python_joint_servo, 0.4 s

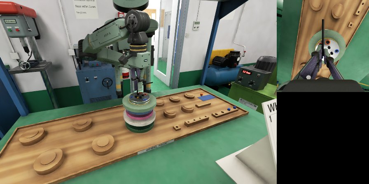R joints 53 109 -68 99 114 -107 -72, 681 10 192, 0 0 -100, 80 60 0, 4. Torso joints 616. Base. Camera 1175 -23 418, -89 6 -45, 7 100 -1
arm.servo_j([0.917, 1.904, -1.180, 1.733, 1.983, -1.876, -1.262])
arm.gripper.move(0.004)
torso.move(0.616)
base.move(0.000, 0.000, 0.000)

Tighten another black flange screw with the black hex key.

arm.servo_j([0.930, 1.894, -1.172, 1.742, 1.980, -1.884, -2.238])
arm.gripper.move(0.000)
